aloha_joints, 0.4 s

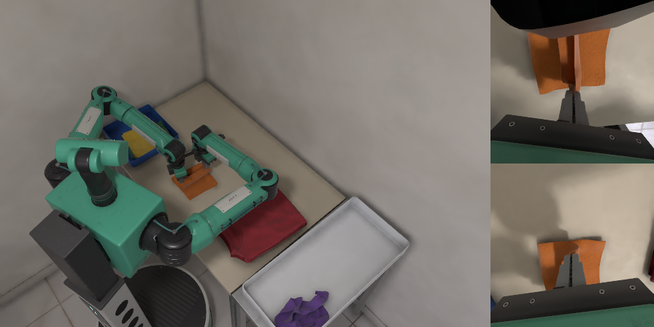R joints 82 17 -93 95 -99 85 93, 557 6 79, 1 0 -100, -26 -96 0, 2. L joints 90 27 -106 120 -98 76 -121, 437 59 71, 0 0 -100, -57 -82 0, 2. Torso joints 639. Base. Camera -300 -748 1543, 52 33 -79, 53 -85 0
[1.575, 0.475, -1.858, 2.090, -1.718, 1.327, -2.120, 0.02, 1.427, 0.304, -1.621, 1.652, -1.725, 1.486, 1.624, 0.02, 0.639, 0.000, 0.000, 0.000]

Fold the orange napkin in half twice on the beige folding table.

[1.551, 0.433, -1.869, 2.074, -1.743, 1.316, -2.128, 0.00, 1.409, 0.340, -1.634, 1.683, -1.746, 1.468, 1.623, 0.04, 0.639, 0.000, 0.000, 0.000]
